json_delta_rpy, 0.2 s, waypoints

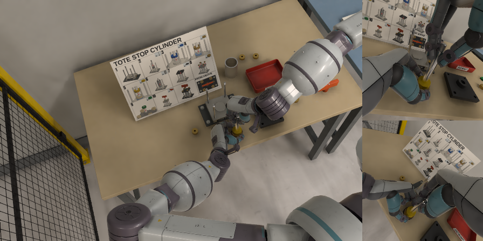R 597 65 137, -1 1 -100, 96 28 0, 2, tips 20 46 153, 33 67 154, 8 70 154. L 599 71 33, 3 -76 -65, -100 -4 0, 22, tips 22 -28 153, 22 -85 155, 9 -56 79. Base. Camera 121 444 1350, 44 -14 -89, -52 -85 -12

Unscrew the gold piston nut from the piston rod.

{"right": {"position": {"x": 0.5, "y": -0.1, "z": -0.5}, "rotation": {"roll": -0.9, "pitch": -0.6, "yaw": -25.5}, "grip": 0.00, "thumb": {"thumb_x": 7.6, "thumb_y": 21.8, "thumb_z": -7.9}, "index": {"index_x": -2.6, "index_y": -10.6, "index_z": -4.2}, "middle": {"middle_x": 0.2, "middle_y": -11.6, "middle_z": -5.8}}, "left": {"position": {"x": -0.8, "y": -1.1, "z": -0.8}, "rotation": {"roll": -0.8, "pitch": 0.0, "yaw": -0.3}, "grip": 0.06, "thumb": {"thumb_x": 0.0, "thumb_y": -23.0, "thumb_z": -6.0}, "index": {"index_x": 3.2, "index_y": 22.9, "index_z": -6.4}, "middle": {"middle_x": 0.0, "middle_y": 0.8, "middle_z": 0.6}}, "base": {"forward": 0.2, "left": 0.1, "turn_left": 0.0}}
